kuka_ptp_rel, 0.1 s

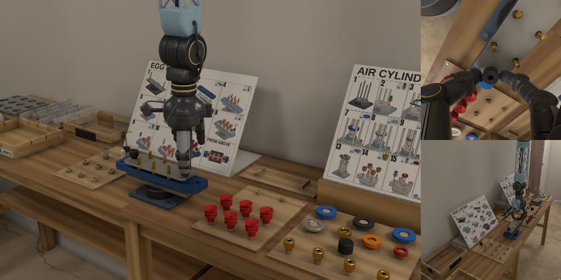R joints 9 71 0 106 -3 3 -36, 602 -90 899, -1 0 -100, 87 50 -1, 25, tips 0 -26 175, 30 125 157, 0 23 178, -30 124 157. Torso joints 874. Base. Camera -279 -722 1381, 79 50 -36, 53 -85 -1

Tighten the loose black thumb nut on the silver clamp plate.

GRIP(7.6)
SET_thumb({thumb_x 0.0, thumb_y 3.3, thumb_z -1.4})
SET_index({index_x 0.0, index_y -1.9, index_z 2.3})
SET_middle({middle_x 0.0, middle_y -6.3, middle_z -2.3})
SET_ring({ring_x 0.0, ring_y -2.5, ring_z 2.6})
